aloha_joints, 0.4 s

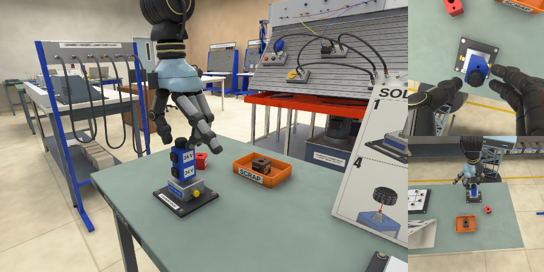R joints 25 31 31 107 -21 48 75, 691 -7 963, 0 0 -100, 53 -85 0, 48, tips 0 -37 175, 30 34 178, 0 34 178, -30 125 157. Torso joints 471. Camera 574 -483 1135, 34 88 -33, 93 -37 -4
[0.430, 0.544, 0.543, 1.861, -0.370, 0.836, 1.309, 0.32, 0.000, -0.037, 0.175, 0.030, 0.034, 0.178, 0.000, 0.034, 0.178, -0.030, 0.125, 0.157, 0.471]

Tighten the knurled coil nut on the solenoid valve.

[0.559, 0.604, 0.719, 1.845, -0.507, 0.883, 0.663, 0.31, 0.000, -0.038, 0.176, 0.030, 0.034, 0.178, 0.000, 0.034, 0.178, -0.030, 0.125, 0.157, 0.471]
